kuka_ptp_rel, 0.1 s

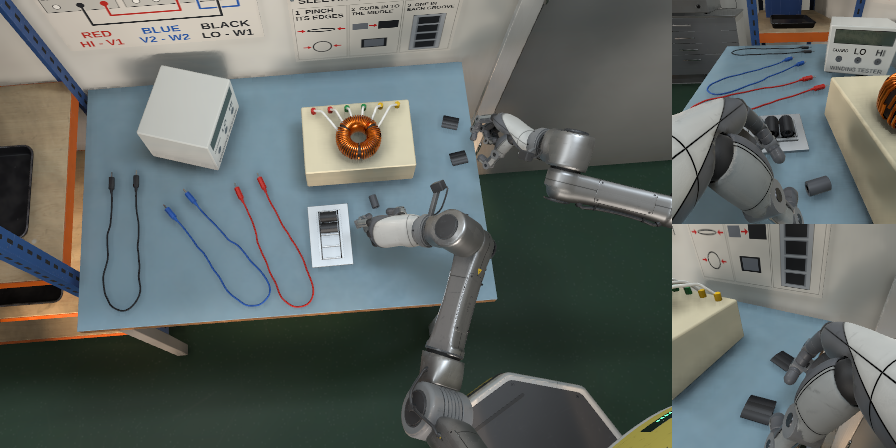R joints 28 40 -39 95 23 -48 83, 725 -217 41, 20 54 -82, 94 -35 0, 20, tips 15 25 122, 17 76 123, 7 47 80, -11 43 71. L joints 37 3 -44 75 -20 -93 131, 724 51 43, 53 -17 -83, -31 -95 0, 17, tips 16 -27 122, 18 -72 123, 7 -47 80, -11 -44 71. Torso joints 751. Base. Camera 395 354 1382, 26 -15 -95, -56 -82 -2

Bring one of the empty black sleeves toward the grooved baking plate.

R: GRIP(20.8)
L: PTP_REL {A1 0.09, A2 -0.27, A3 -0.03, A4 -0.22, A5 -0.24, A6 -0.50, A7 0.20}
L: GRIP(17.2)
L: SET_index({index_x 0.0, index_y -1.0, index_z -0.2})
L: SET_middle({middle_x 1.0, middle_y 0.0, middle_z 0.5})
L: SET_ring({ring_x 0.0, ring_y -1.0, ring_z 0.5})
